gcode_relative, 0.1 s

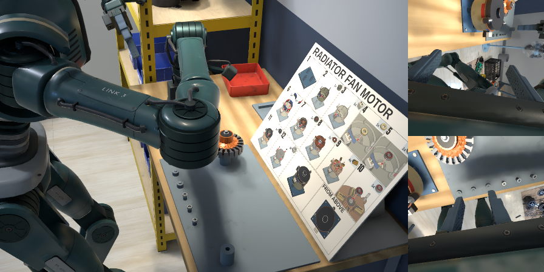R 353 -154 147, 0 -1 -100, -1 -100 1, 41. L 290 247 178, 19 -79 -59, -24 -62 75, 110. Base. Camera 139 -965 711, 24 78 -57, 96 -29 1

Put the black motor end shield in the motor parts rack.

T1 G91 G1 X4.5 Y18.2 Z1.2
